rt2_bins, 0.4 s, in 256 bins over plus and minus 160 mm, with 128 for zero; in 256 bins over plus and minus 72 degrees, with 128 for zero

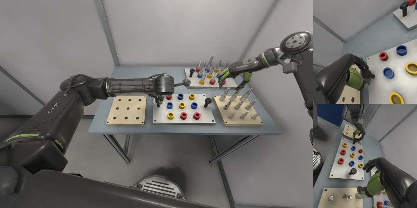R 555 -246 192, 0 0 -100, 24 97 0, 54, tips 15 12 124, 23 82 125, 6 82 125, -10 40 66, -21 39 60. L 505 76 85, 1 0 -100, -88 -47 -1, 27, tips 15 -26 124, 25 -67 126, 6 -68 125, -10 -43 56, -22 -42 51. Base. Camera 101 12 551, 62 12 -77, 18 -98 0

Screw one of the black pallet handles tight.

0 127 161 104 128 128 155 109 128 128 128 128 128 128 128 128 128 128 128 128 128 128 128 128 128 128 128 128 128 223 128 128 128 128 128 128 128 128 128 128 128 128 128 128 128 128 128 128
